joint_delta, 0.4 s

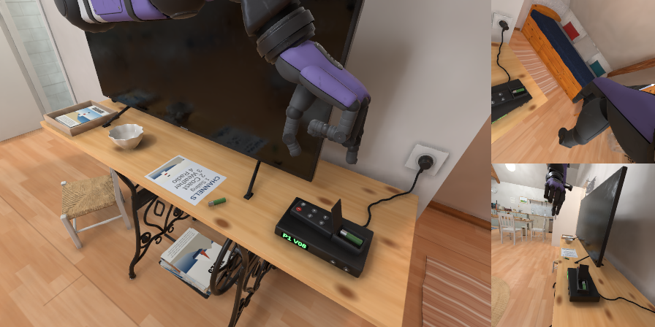R joints 8 -21 129 -24 -66 0, 348 25 341, 10 -11 -99, 96 27 7, 34, tips 15 12 122, 16 85 123, 6 37 87, -9 32 79, -18 32 70. Torso joints 566. Base. Camera 406 -274 526, -41 69 -60, 84 54 6

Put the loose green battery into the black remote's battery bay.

R528441466457621334485t500508500i499485501m500500500r500500499l501500500 B500500500
